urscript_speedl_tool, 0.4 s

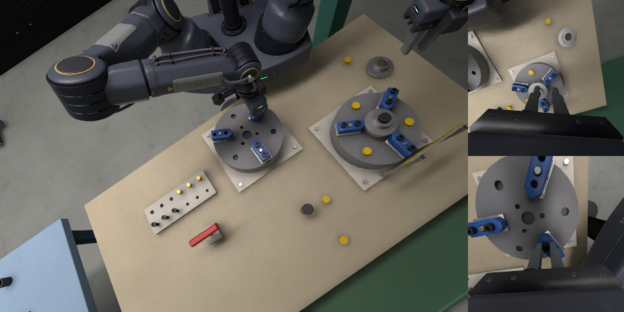R -55 630 346, 1 100 1, -48 0 88, 15. L 327 471 383, -1 100 0, 99 1 13, 24. Base. Camera 763, -18 94 29, 98 19 0

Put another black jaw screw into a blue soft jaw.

speedl(in_tool([0.001, 0.000, 0.000, 0.02, 0.01, 2.22]), a=5) # right
rq_move(255) # right
speedl(in_tool([0.000, 0.000, 0.000, 0.00, 0.00, 0.00]), a=5) # left
rq_move(198) # left
set_base([0.000, 0.000, 0.000])
